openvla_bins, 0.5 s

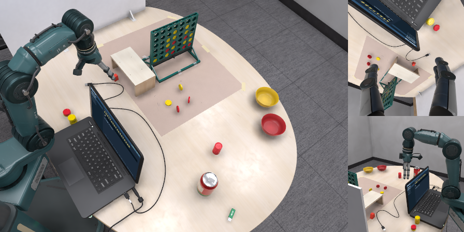R -275 -152 987, -3 46 89, -96 -26 10, 106, tips 0 -63 122, 10 62 123, -10 62 123. Camera 1079, 9 -53 -84

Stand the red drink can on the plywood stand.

190 193 92 149 169 155 255 128 128 128 128 128 128 128 128 128
